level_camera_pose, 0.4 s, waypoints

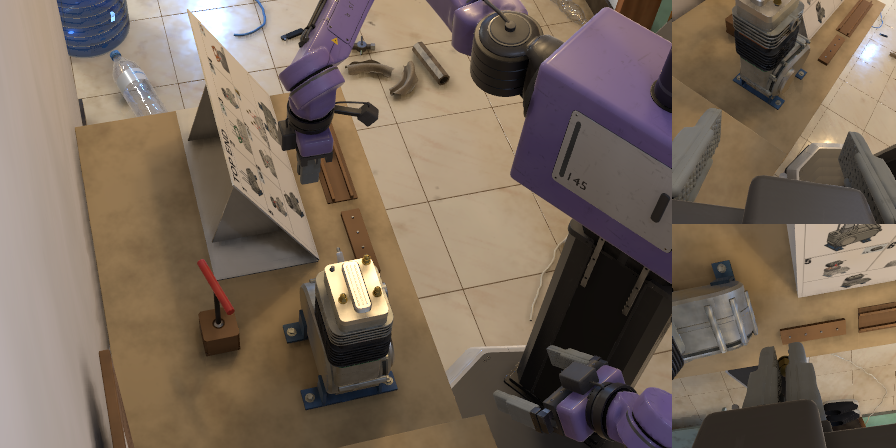R 15 1293 1060, 0 100 0, -26 0 97, 9. L 313 1227 665, -53 59 61, 75 0 66, 94. Base. Camera 1592, 4 80 60, 100 -5 0
R504823515500600500474500597009 L578807416447559561575500566094 B500500500

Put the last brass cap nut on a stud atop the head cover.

R509809486500600500474500597008
